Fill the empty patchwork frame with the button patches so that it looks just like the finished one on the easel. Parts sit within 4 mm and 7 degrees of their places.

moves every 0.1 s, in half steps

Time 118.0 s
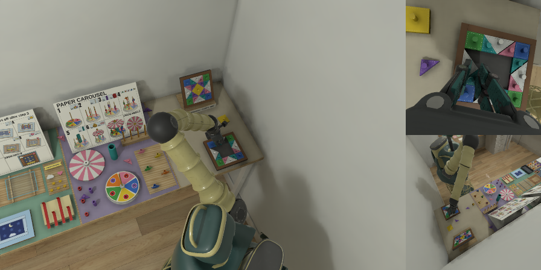C559 R564902485536593511530500405019e489762415

hold
R499484498
R496470497500498500506
R480456494500488500500
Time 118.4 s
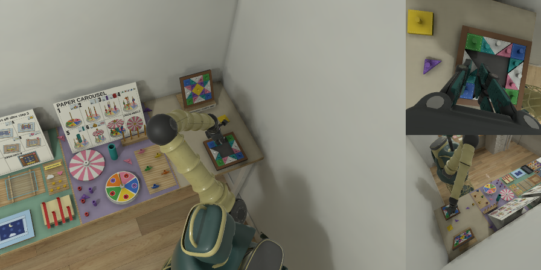C559 R563898485535593511532500405022e489761412

R458452491499478503500
R435462484499470503500
R419480479498466501500
R411492480498464501500
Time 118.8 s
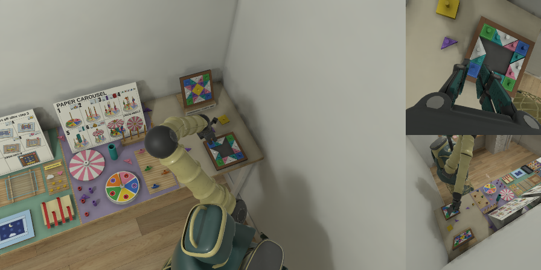C559 R548891482531593519553499415025e489755396

R411496485499462503500
R417498484499462503500
R421500482497462504500
R420500481497462504500
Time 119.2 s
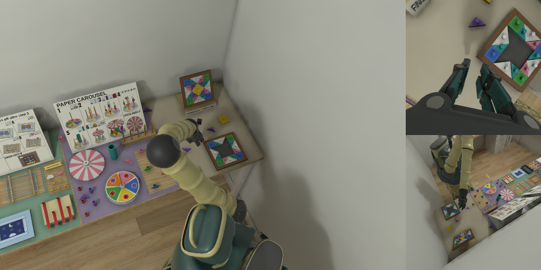C559 R532891478525594525572499431025e492750384

R421500482497462504500
R421500482497462504500
R422500484497462504500
R422500484497462504500
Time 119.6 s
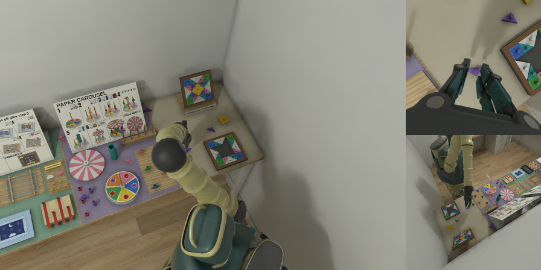C559 R513891474515594529590499457025e497746379

R423500482497462504500
R423500482497462504500
R423500483496462502500
R423502482496462502500
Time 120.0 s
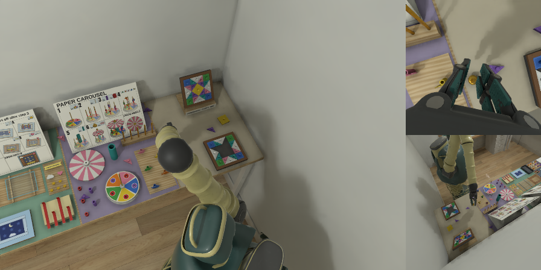C559 R496891470506595530599499485025e502743377

R421502478496464502500
R422500480499464503500
R421500482499462503500
R421502482496462502500
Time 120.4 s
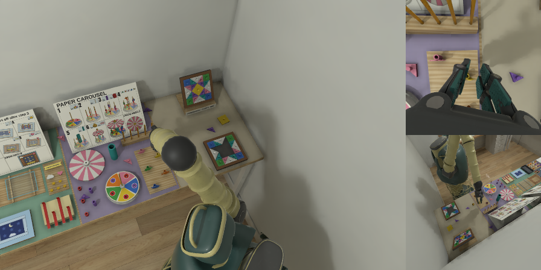C559 R481891466498595530600499509025e505741378

R419500483496462502500
R419500479496462502500
R416500478496462502500
R415500476497462499500
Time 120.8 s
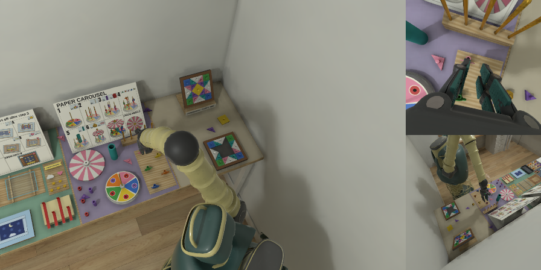C559 R461891461489596526592499540025e507741383

R412502478497462499500
R409508477498462501500
R414518477496464502500
R432532483496470502500
